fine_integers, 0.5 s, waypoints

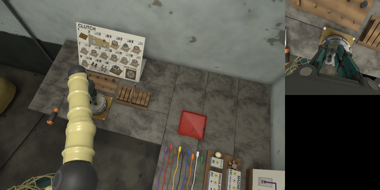R 806 -138 119, 0 0 -100, 20 -98 0, 24. Base. Camera 543 -581 1071, 37 17 -91, 41 -91 0
80566,-13761,11868,31236,3123,-14,2443,0,0,0

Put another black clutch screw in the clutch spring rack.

80356,-13740,11297,31243,3136,-38,0,1,14,1
